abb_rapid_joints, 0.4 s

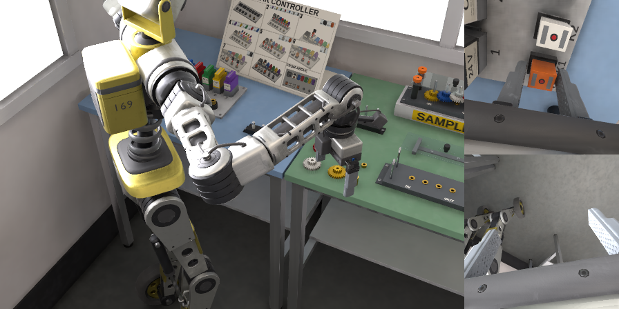R joints 50 104 -33 110 105 -103 12, 290 -475 352, 0 0 -100, 0 -100 0, 110. L joints 35 115 -102 117 78 -25 -44, 106 504 49, 0 0 -100, -78 -62 0, 37. Torso joints 483. Base. Camera -230 -1254 1232, 26 70 -67, 92 -38 -4
T_ROB_R: MoveAbsJ [50.3,104.0,-33.3,109.6,104.7,-103.5,11.8], vmax, fine, tool0;
T_ROB_R: g_MoveTo 110.0;
T_ROB_L: MoveAbsJ [35.5,114.6,-101.9,117.4,78.4,-24.9,-44.2], vmax, fine, tool0;
T_ROB_L: g_MoveTo 36.8;
Set_torso [482.7];
Set_base [0.0,0.0,0.0];

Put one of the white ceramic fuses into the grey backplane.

T_ROB_L: MoveAbsJ [37.1,120.8,-95.1,126.6,78.6,-33.2,-41.0], vmax, fine, tool0;
Set_base [0.1,0.1,0.0];
